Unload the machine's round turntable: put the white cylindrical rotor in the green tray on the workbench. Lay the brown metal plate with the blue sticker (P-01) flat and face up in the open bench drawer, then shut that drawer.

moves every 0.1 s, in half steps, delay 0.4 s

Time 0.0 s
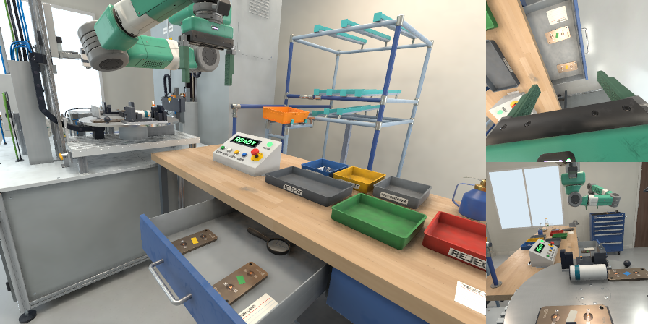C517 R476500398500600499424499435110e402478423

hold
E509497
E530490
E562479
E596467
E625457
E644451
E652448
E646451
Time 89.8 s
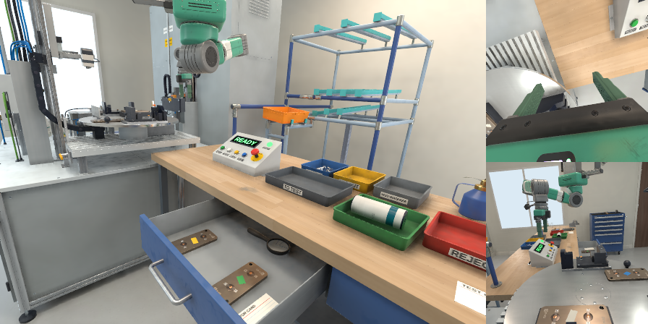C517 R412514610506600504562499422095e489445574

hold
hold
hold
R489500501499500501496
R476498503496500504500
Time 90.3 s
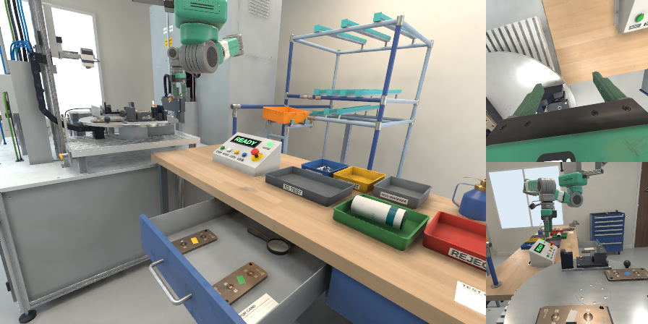C517 R405514607506600504567499426095e483445576

R458498505495500506500
R448500507492500509500
R431504505491500510500e451518518
R421506505489502512500
R414504504489502512500
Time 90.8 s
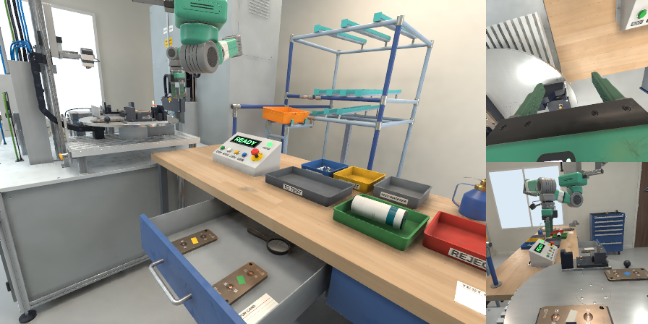C517 R402513608504600503567499426091e481446577

R416504501489500512500
R418504499492500512500e437522514
R418506496494500510500e440512508
R416504495496500507500
R416504495496500504500
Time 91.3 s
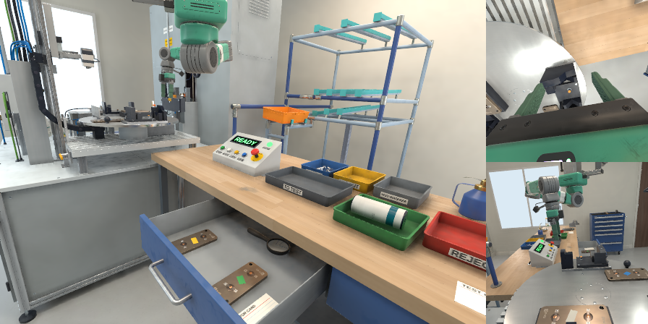C517 R381514609494600493567498426091e466453582

R415504496497500503500
R416506495
R418508496e420508490
R419512498e418508486
R421516499e420510482
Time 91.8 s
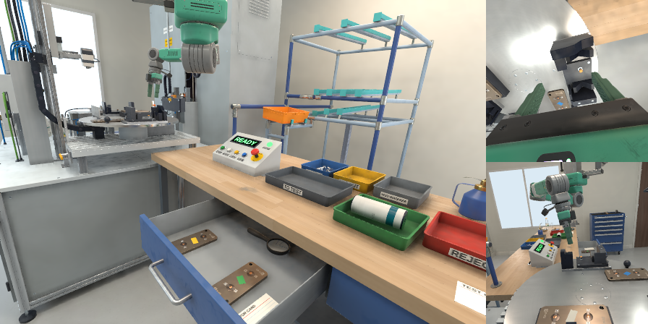C517 R363516608489599488567498426091e452456584

R420522496
R422524492
R424526486
R432530477
R436534470
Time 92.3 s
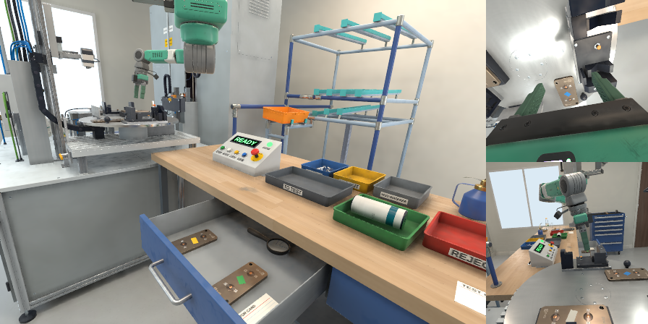C517 R343519607489599488567498426091e431460581

R441540461e450520475
R447542458e460516475
R454546456
R458546454
R465544458
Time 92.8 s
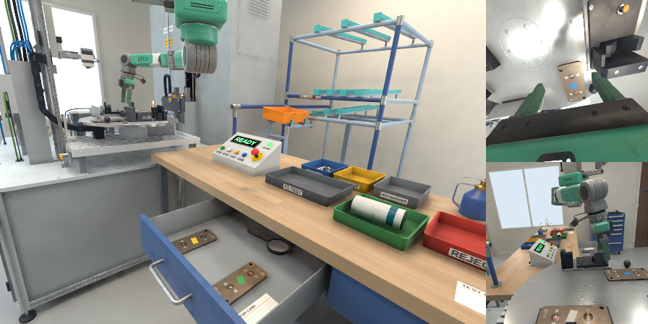C517 R324527601489599488567498426091e409467573

R472540465
R481532470
R487522478
R494512486
hold
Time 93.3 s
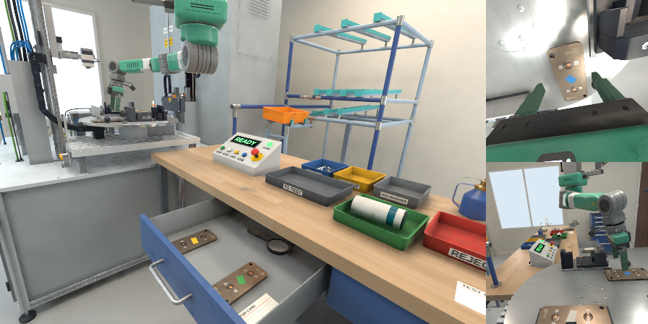C517 R314537591489599488567498426091e403471569

hold
hold
R499502501
R497506500
R497512497
R497516497
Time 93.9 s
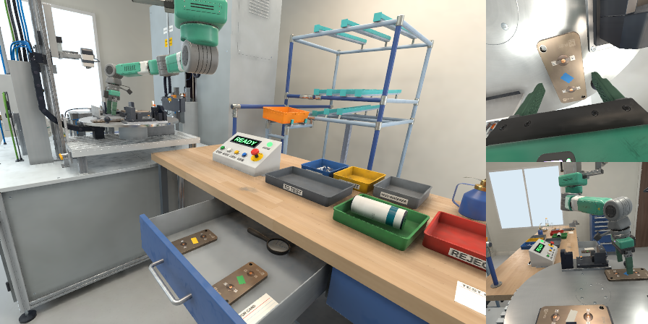C517 R312541587489599488567499426091e401474567

R497520497
R496522496
R496524496
R496524496
R496520496
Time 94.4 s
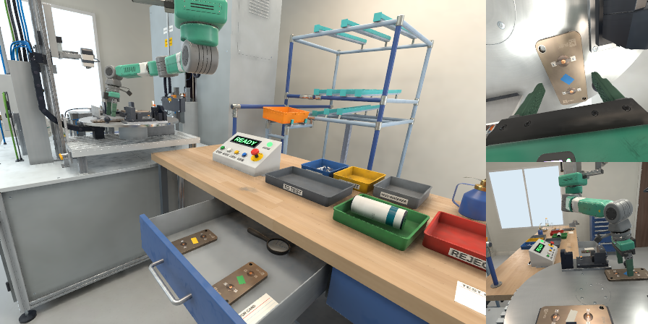C517 R312544587489599488567499426091e400475567

R497518497e497502495
R497514497
R499510499
hold
hold
